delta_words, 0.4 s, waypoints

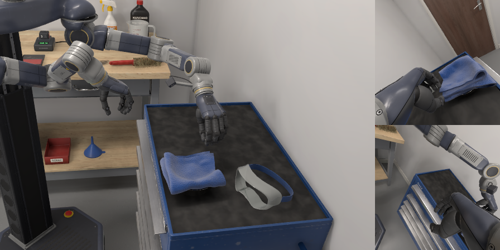R -188 612 1045, 0 100 0, 81 0 59, 29, tips 15 25 125, 21 68 125, 4 69 125, -12 69 121, -27 70 109. L 109 636 942, 7 96 -28, -35 28 89, 21, tips 15 -31 123, 21 -66 125, 4 -67 125, -13 -66 122, -28 -68 109. Camera 740, 4 53 85, 100 -8 0

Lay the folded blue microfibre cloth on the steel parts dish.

R right 0t500499500i500501500m500500500r500500500l500500500 L right 15 down 12 near 19 tipnear 21 cw 13 tipright 7 close 1t499502501i500501501m500503500r500500500l500501500
